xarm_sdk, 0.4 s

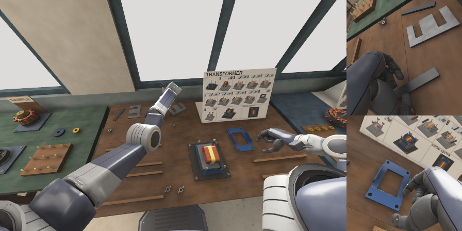R 310 -444 887, 1 18 -98, 100 -2 1, 24, tips 15 20 124, 15 74 125, 6 43 74, -10 41 66, -21 39 59. L 594 61 812, 6 3 -100, 24 -97 -2, 16, tips 17 -25 106, 17 -68 108, 7 -44 74, -10 -40 66, -21 -39 59. Base. Camera 110 -10 1384, 65 -7 -76, -10 -99 0
right.set_servo_cartesian([310.3, -444.1, 887.2, 179.6, -10.5, 88.7])
right.set_gripper_position(210)
right.move_thumb(15.2, 19.8, 124.4)
right.move_index(14.6, 73.6, 125.2)
right.move_middle(6.5, 43.4, 74.0)
right.move_ring(-9.9, 40.6, 65.9)
right.move_little(-21.3, 39.0, 59.2)
left.set_servo_cartesian([594.2, 60.6, 811.7, -179.1, -4.0, 13.8])
left.set_gripper_position(141)
left.move_thumb(16.6, -24.8, 106.2)
left.move_index(17.2, -67.6, 107.6)
left.move_middle(6.7, -43.8, 73.8)
left.move_ring(-9.8, -40.1, 65.7)
left.move_little(-21.0, -39.5, 59.1)
base.move(0.0, 0.0, 0.0)

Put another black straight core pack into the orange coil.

right.set_servo_cartesian([310.3, -444.1, 887.1, 179.7, -10.5, 88.7])
right.set_gripper_position(211)
right.move_thumb(14.6, 19.8, 124.4)
right.move_index(14.4, 73.2, 125.2)
right.move_middle(6.4, 43.5, 74.1)
right.move_ring(-10.0, 40.9, 65.9)
right.move_little(-21.1, 38.9, 58.8)
left.set_servo_cartesian([594.4, 61.2, 803.7, -179.0, -4.0, 13.8])
left.set_gripper_position(144)
left.move_thumb(16.7, -24.7, 106.2)
left.move_index(16.8, -68.9, 107.4)
left.move_ring(-9.8, -40.1, 65.5)
left.move_little(-20.9, -39.5, 59.1)
